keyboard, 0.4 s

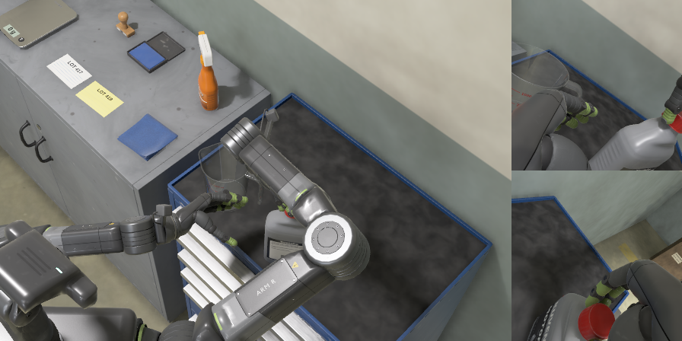R 97 1263 809, 3 100 0, 92 -3 -38, 29, tips 3 25 122, 24 66 125, 7 71 125, -10 42 56, -22 42 51. L -27 1320 806, 92 34 -17, -18 0 -98, 96, tips 15 8 124, 21 -102 125, 4 -102 125, -13 -103 122, -28 -102 103. Camera 1480, 1 81 58, 100 -1 0

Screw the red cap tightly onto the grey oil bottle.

R> d1 r5 x15 L> d1 x1
